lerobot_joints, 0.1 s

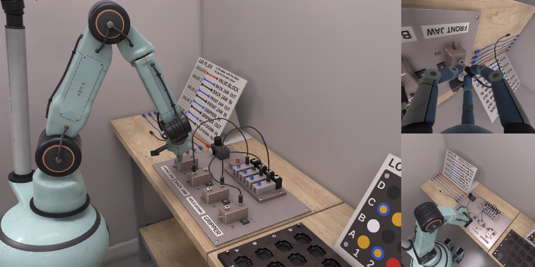R joints 20 13 137 86 46 -150, 387 32 88, 42 58 -70, 43 56 71, 15, tips 0 -19 146, 13 7 149, -12 6 148. Torso joints 255. Camera -279 -1015 755, 53 73 -44, 81 -59 -2
{"j1.pos": 20.3, "j2.pos": 13.5, "j3.pos": 137.5, "j4.pos": 85.7, "j5.pos": 46.3, "j6.pos": -149.7, "grip.pos": 11, "thumb_x.pos": 0.0, "thumb_y.pos": -19.0, "thumb_z.pos": 146.4, "index_x.pos": 12.5, "index_y.pos": 6.6, "index_z.pos": 148.8, "middle_x.pos": -12.2, "middle_y.pos": 6.2, "middle_z.pos": 148.2, "t1.pos": 255.0}

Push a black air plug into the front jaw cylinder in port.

{"j1.pos": 21.5, "j2.pos": 15.5, "j3.pos": 138.2, "j4.pos": 89.2, "j5.pos": 49.4, "j6.pos": -155.0, "grip.pos": 0, "thumb_x.pos": 0.0, "thumb_y.pos": -18.7, "thumb_z.pos": 146.2, "index_x.pos": 8.4, "index_y.pos": 6.3, "index_z.pos": 147.4, "middle_x.pos": -8.8, "middle_y.pos": 5.2, "middle_z.pos": 146.1, "t1.pos": 255.0}
